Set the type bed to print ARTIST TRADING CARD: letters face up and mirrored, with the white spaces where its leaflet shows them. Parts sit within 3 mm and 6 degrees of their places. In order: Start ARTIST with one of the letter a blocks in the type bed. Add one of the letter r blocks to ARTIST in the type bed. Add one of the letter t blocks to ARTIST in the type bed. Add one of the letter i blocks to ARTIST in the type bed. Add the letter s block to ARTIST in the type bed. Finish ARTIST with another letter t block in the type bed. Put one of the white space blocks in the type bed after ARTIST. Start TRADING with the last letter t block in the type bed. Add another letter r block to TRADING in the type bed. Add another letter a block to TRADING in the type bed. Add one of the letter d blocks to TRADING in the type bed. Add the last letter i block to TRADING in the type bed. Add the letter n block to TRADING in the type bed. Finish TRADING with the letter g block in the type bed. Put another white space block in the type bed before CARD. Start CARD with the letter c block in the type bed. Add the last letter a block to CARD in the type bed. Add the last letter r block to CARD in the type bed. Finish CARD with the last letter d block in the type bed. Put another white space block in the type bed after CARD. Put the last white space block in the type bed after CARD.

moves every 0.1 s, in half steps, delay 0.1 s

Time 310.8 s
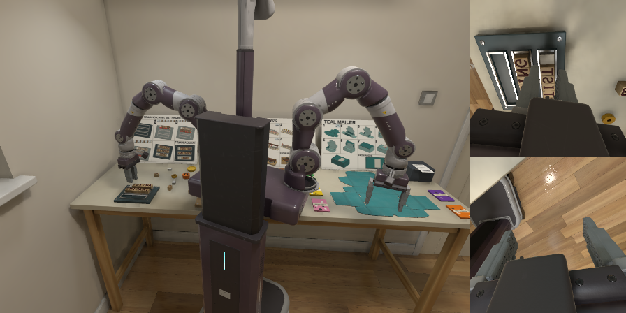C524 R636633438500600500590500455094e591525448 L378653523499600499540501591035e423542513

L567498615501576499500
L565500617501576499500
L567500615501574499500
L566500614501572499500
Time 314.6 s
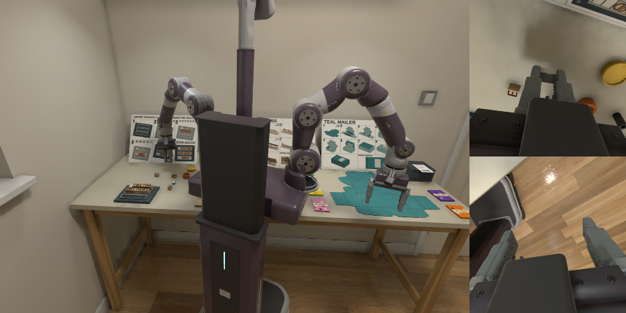C524 R636633439500600500590500455094e591525448 L406653573499600500600501505021e438544539

hold
L499490484500492500500
L497482467500482500500
L491486440500468500500
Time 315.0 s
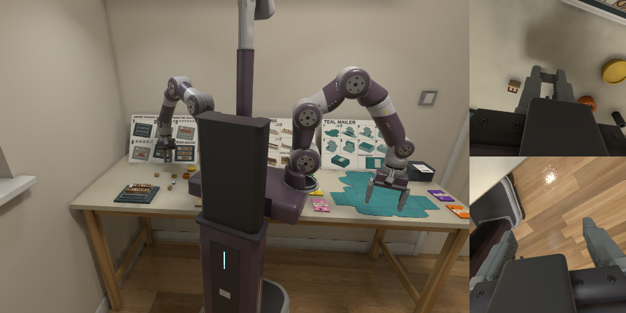C524 R636633439500600500590500455094e591525448 L405651569499600500599501512021e439541537

L487494416500456500500
L485496399500446500500
L482498390499440499500
L483500385499438499500
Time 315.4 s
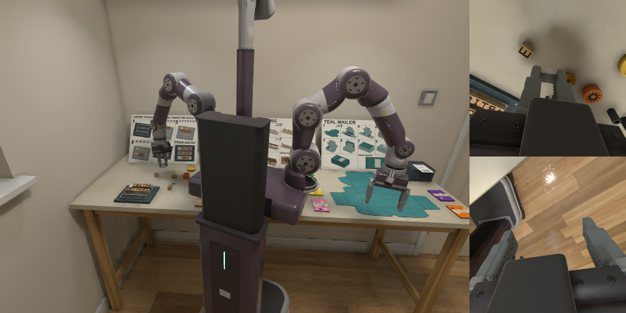C524 R636633439500600500590500455094e591525448 L402650548499600501587500549021e436537525

Re500502500 L484500386497438500500e482482443
L483498388497438500500
L481498386497438500500
L483500385497438500500
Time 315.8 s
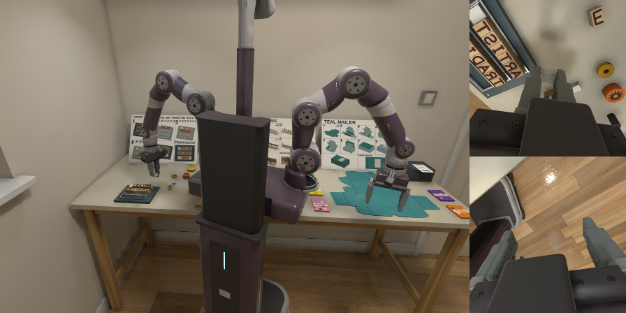C524 R636633438500600500590500455094e591525448 L398650523500600501555499583021e433533511

L483500388497440500500
L484508398497444500500
L489516412497450500500
L492516439496466501500
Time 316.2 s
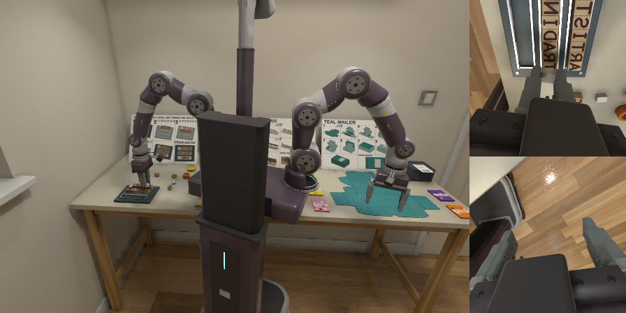C524 R636633438500600500590500455094e591525448 L395652500500600501516499599021e429534499

L494512464497482503500
L496506484499492501500
hold
hold
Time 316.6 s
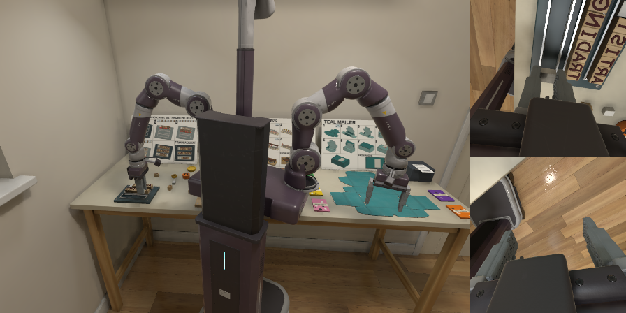C524 R636633438500600500590500455094e591525448 L394654495499600500507500600021e428536496

hold
hold
L501500501
L500500503
L501500504
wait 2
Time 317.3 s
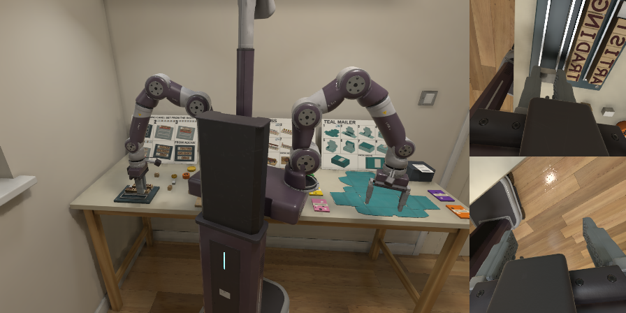C524 R636633438500600500590500455094e591525448 L394654496499600500507500600021e428536496

hold
L500512500
L501526501
L501528501
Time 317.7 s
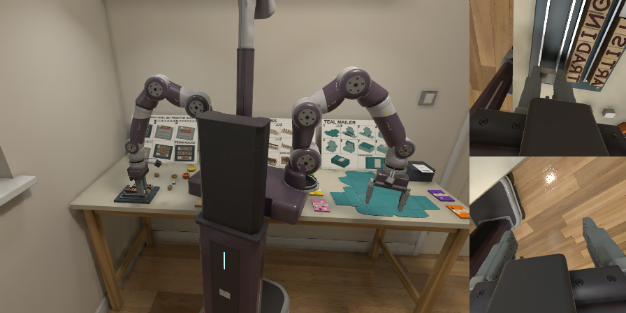C524 R636633438500600500590500455094e591525448 L394657496500600500507500600021e426538496

L501522501
L506514500
L508508500
hold
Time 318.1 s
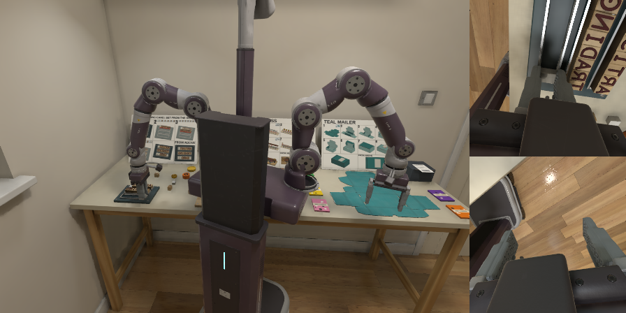C524 R636633438500600500590500455094e591525448 L395661496499600500507500600021e424540496

hold
L503500500500498500514
L503500500500498500504
L503494500
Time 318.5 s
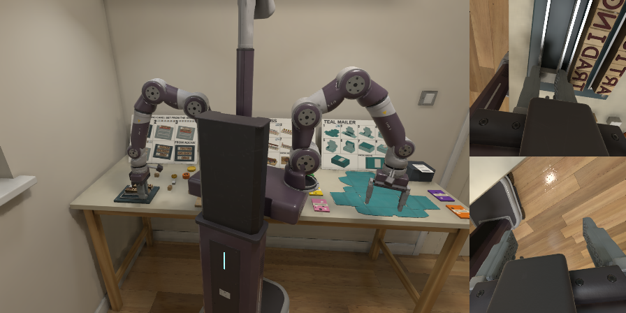C524 R636633438500600500590500455094e591525448 L395661496499600500507500600033e424540496

L501474501
L501456504
L514460515499502499500
L527474529499504499500
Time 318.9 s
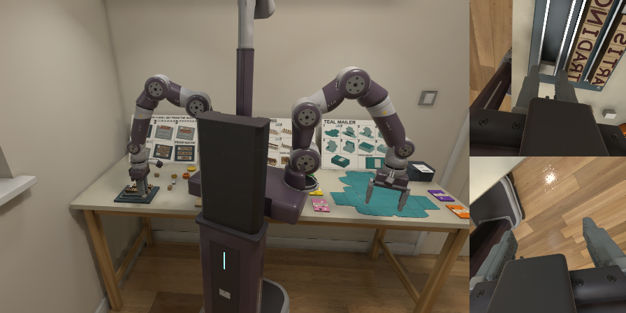C524 R636633438500600500590500455094e591525448 L396654497499600499507501600025e429535497

L548488554501506499500
L567498574501508499510
L575508583500508500500
L571516576500508500500
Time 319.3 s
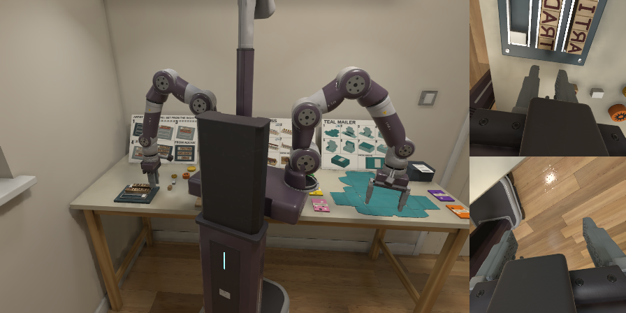C524 R636633438500600500590500455094e591525448 L409654512499600499512501599035e436532506

L553518557501506499500
L531514534503504497500
L515508516
hold
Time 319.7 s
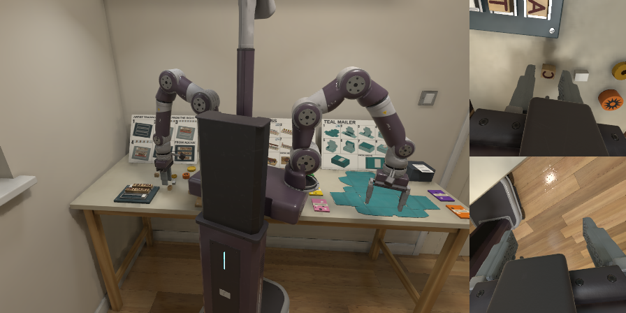C524 R636633438500600500590500455094e591525448 L417657520499600500516500599035e437533513

hold
hold
L501514501500498500500
L501528501500496500500
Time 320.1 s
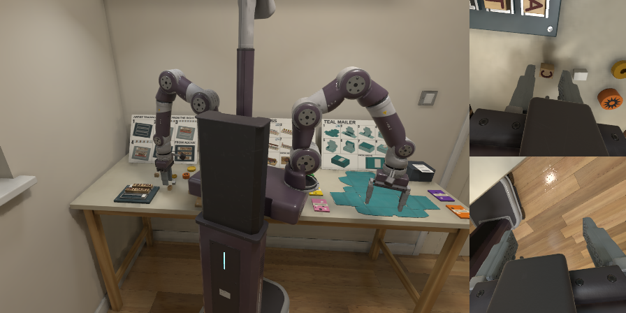C524 R637633438500600500590500455094e591525448 L417658520500600500515500599035e436534513

L500528500
L499520501
L501512501
hold
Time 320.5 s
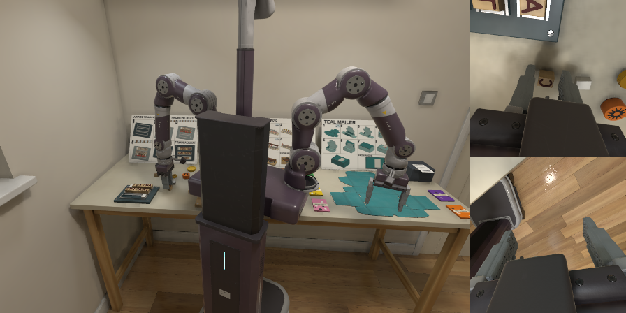C524 R636633438500600500590500455094e591525448 L417663520500600500514500599035e433538514

L500500500
L500500500501500501483
hold
hold
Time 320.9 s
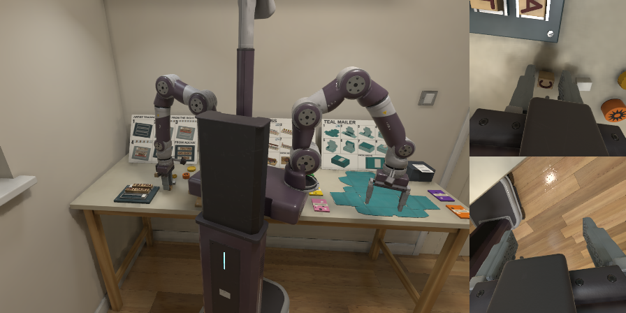C524 R636633438500600500590500455094e591525448 L417663520499600501514499599021e433538514

L500498500500500500495
L500492500
L500456500
L503424500
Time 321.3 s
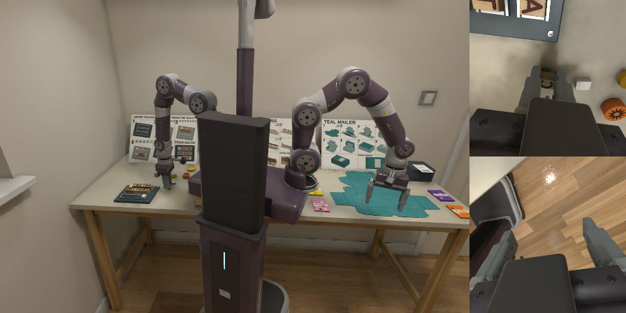C524 R636633439500600500590500455094e591525448 L417659520499600501514499599021e436535513

L503442500
L503480500499500499500
hold
hold
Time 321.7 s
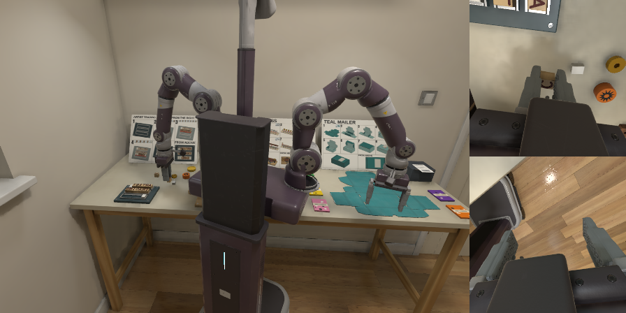C524 R637633438500600500590500455094e591525448 L417652520499600500514500599021e441530511

hold
hold
L485490487
L464482471500498500500
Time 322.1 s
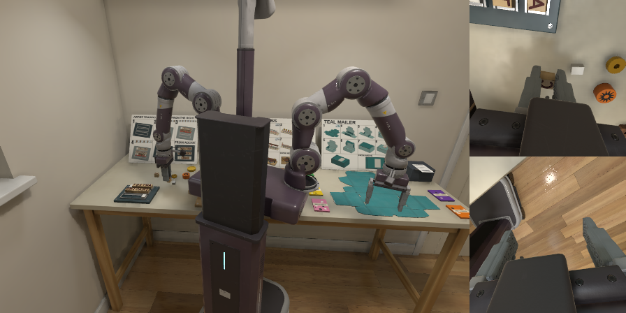C524 R637633438500600500590500455094e591525448 L416651519499600500514500599021e441529510

L435486448499494501500
L410496428499494501500
L399508419497492500500
L406514423497492500500
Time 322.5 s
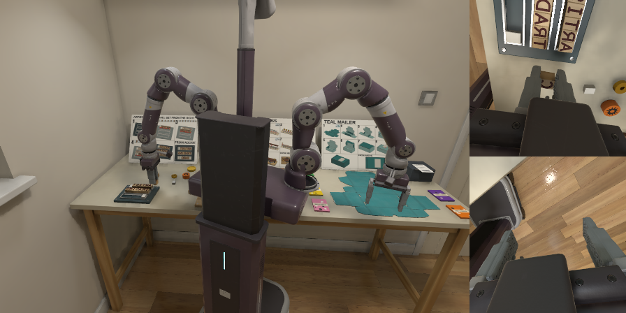C524 R637633438500600500590500455094e591525448 L398650505500600501509499600021e432532501

L432516445497496503500
L460514466497498503500
L482508484
hold
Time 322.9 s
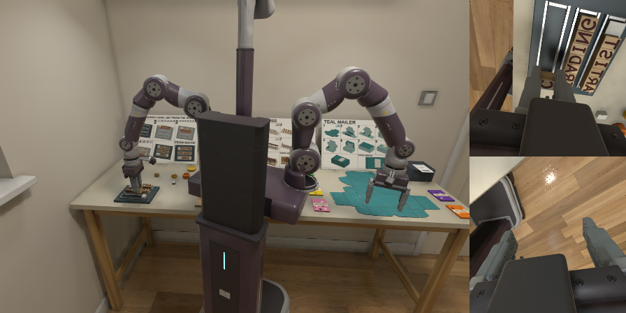C524 R636633438500600500590500455094e591525448 L388653496500600500507500600021e426537497

hold
hold
L500512503
L499526501
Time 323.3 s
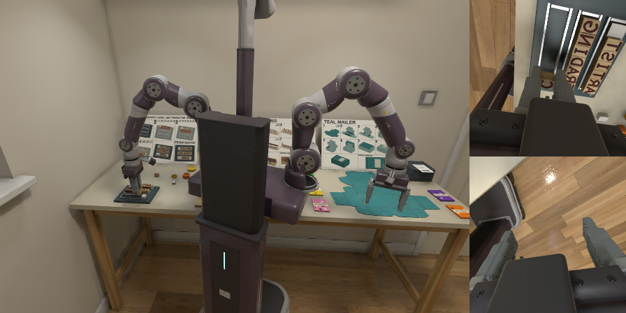C524 R636633438500600500590500455094e591525448 L388654496500600499507501600021e425538497

L500528500
L503522500
L506514500
L508508500
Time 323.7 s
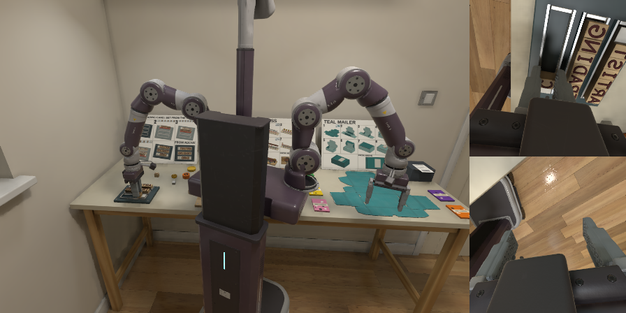C524 R636633438500600500590500455094e591525448 L388660496500600499507501600021e422541497

hold
hold
hold
L501498501500500500514
L501498501500500500504
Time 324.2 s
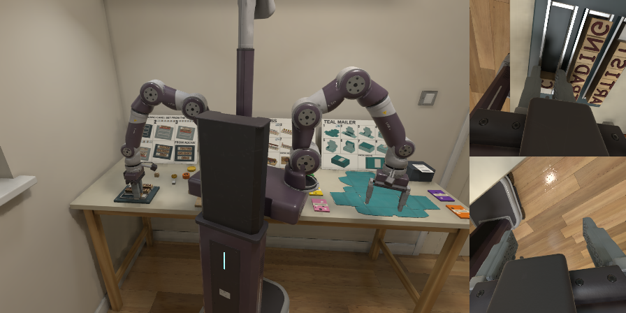C524 R636633438500600500590500455094e591525448 L389660496499600500507501600021e422542497

L501488501
L501470501
L507462507
L513470520501502501500
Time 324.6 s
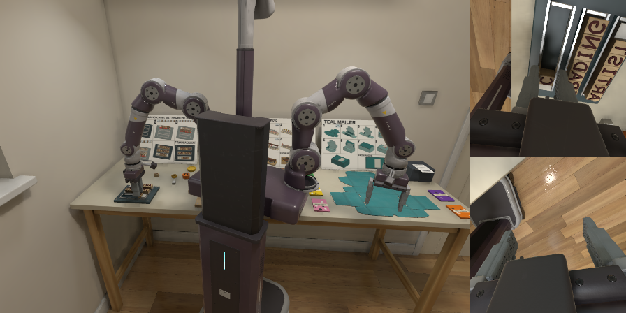C524 R636633438500600500590500455094e591525448 L389656496499600500507500600025e425538497

L525482542500506503500
L542492565500510503500
L555498585501512504510
L563500600503514506500
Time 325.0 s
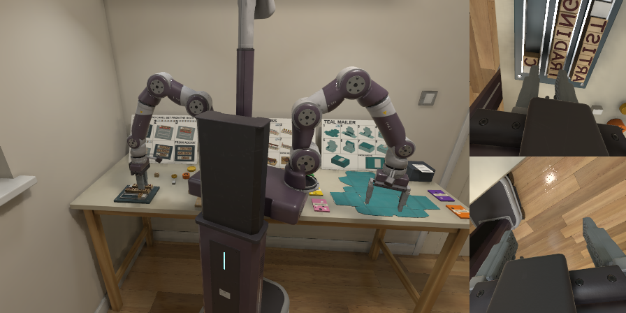C524 R636633438500600500590500455094e591525448 L396653507497600500512501599025e432534505

L566500605503514506500
L566500605503514506500
L566500605503514506500
L564500607503514506500
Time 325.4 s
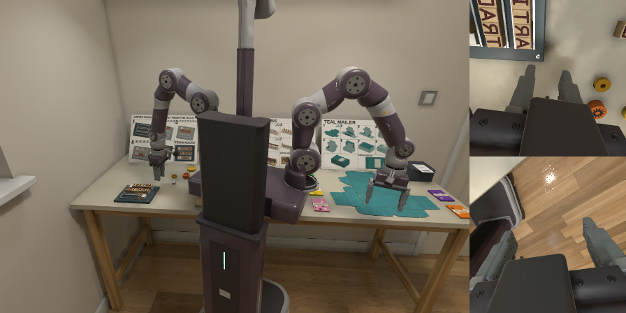C524 R636633438500600500590500455094e591525448 L410653530492600501523501597035e441532518

L566500608504516504500
L566500608506516503500
L564502607504514504500
L562502607504514504500
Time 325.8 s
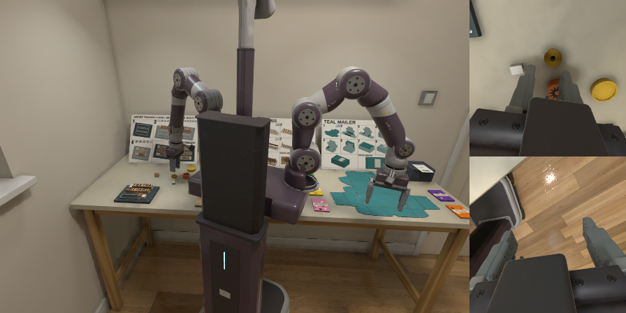C524 R637633439500600500590500455094e591525448 L424653554487599503533501594035e453534530

L563500608506514503500
L561500610506516503500
L560500611504516504500
L559500612504514504500
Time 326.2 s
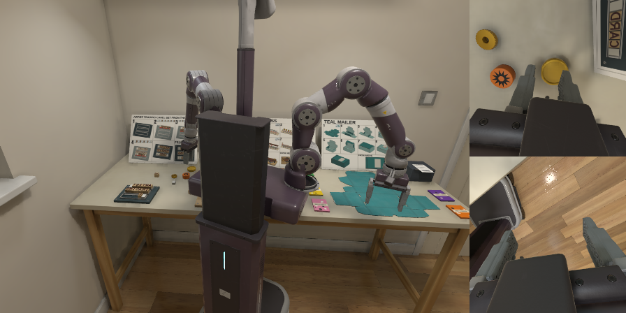C524 R637633439500600500590500455094e591525448 L437653578483598507544501590035e462538541

L556500612506514503500
L553500612506516503500
L547502606506514503500
L541506599506512503500
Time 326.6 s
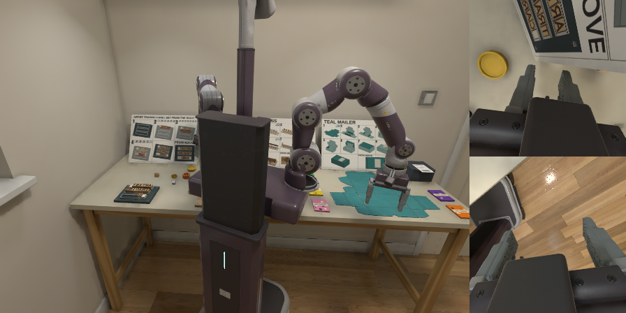C524 R637633439500600500590500455094e591525448 L449653602481598511553501585035e470545553

L529510577506510503500
L515512551504508502500
L506508527
hold
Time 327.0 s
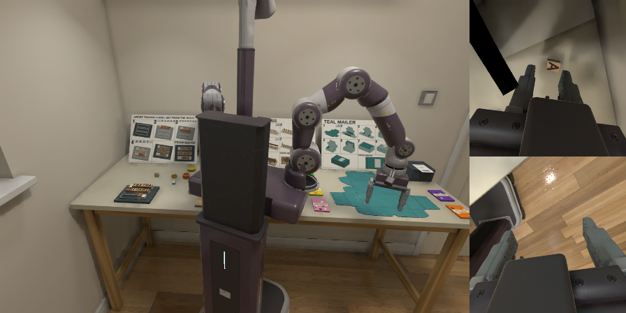C524 R637633439500600500590500455094e591525448 L455655617480597514558501581035e473552559

hold
hold
hold
hold
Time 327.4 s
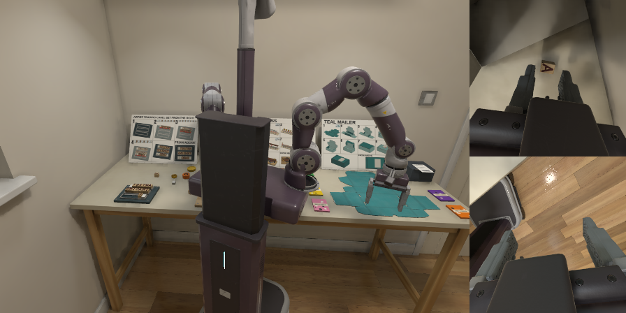C524 R637633439500600500590500455094e591525448 L455655618480597515558500581035e472552559

L497498497
hold
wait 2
L490508507504502507500
L480518513509502513500
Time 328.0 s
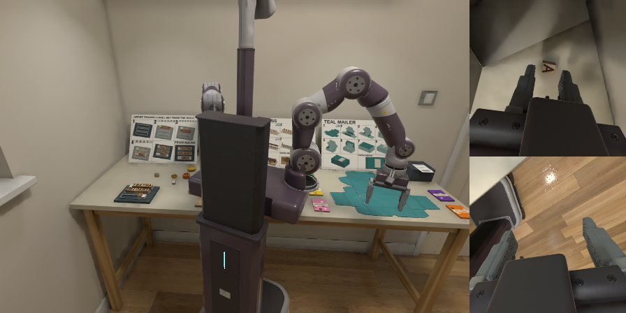C524 R637633439500600500590500455094e591525448 L454655618479597515558500581035e472553559

L483522511
L490524504
L496520501
L499518499
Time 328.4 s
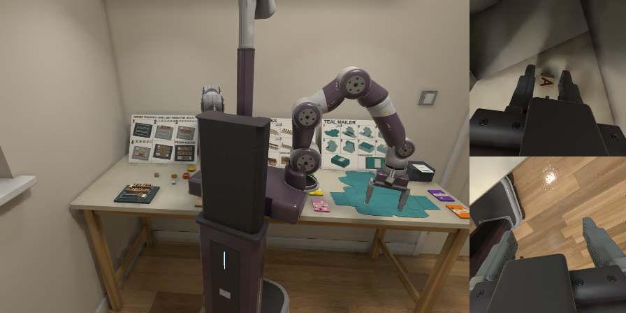C524 R637633439500600500590500455094e591525448 L451661620475595519559500581035e472557561

L500510497501502501500
L499504499
L500500500500500500500
hold
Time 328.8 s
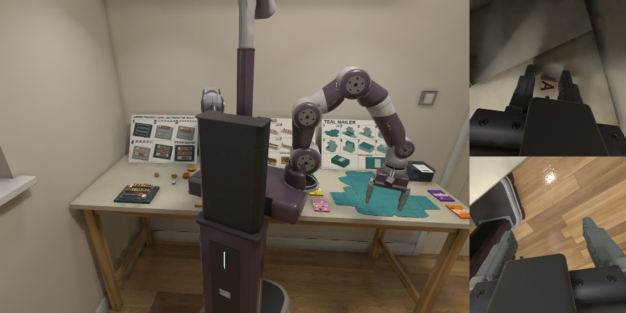C524 R637633439500600500590500455094e591525448 L451663620474595519560500580035e472558561

hold
L500500497500500500483
hold
hold
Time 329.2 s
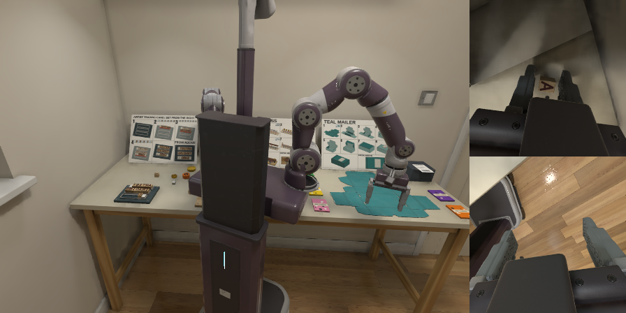C524 R637633439500600500590500455094e591525448 L451663620474595519559500580022e472558561

L499498499500500500495
L499490499
L499454499
L499422499
